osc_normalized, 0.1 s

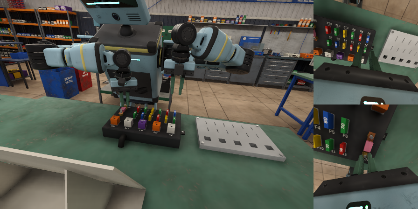R 340 60 72, 0 0 -100, 50 -87 0, 13. L 359 291 171, 0 0 -100, 0 100 0, 21. Base. Camera 905 290 371, -89 -12 -44, -16 98 6

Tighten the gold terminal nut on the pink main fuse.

[-0.003, 0.001, 0.000, 0.002, 0.001, -0.137, 0.83, 0.000, 0.000, 0.000, 0.000, 0.000, 0.000, 0.63, 0.000, 0.000, 0.000]
